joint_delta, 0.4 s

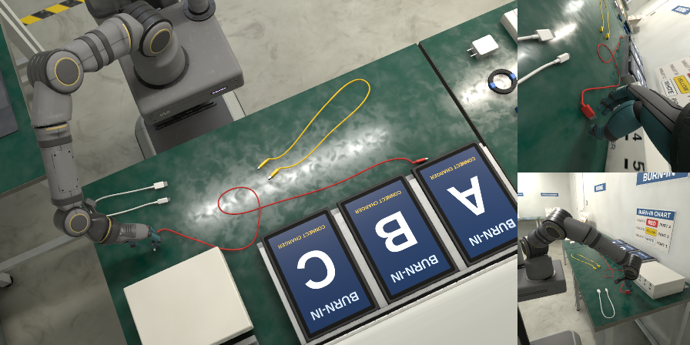R joints 66 55 38 82 10 55 -126, 481 -214 822, 22 -7 -97, 27 96 0, 27, tips 13 19 104, 20 59 106, 6 59 106. Torso joints 515. Base. Camera 870 15 2081, -33 8 -94, 40 91 -7

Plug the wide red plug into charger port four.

R512500506553506456485499t500500500i500500500m500500500 B500500500
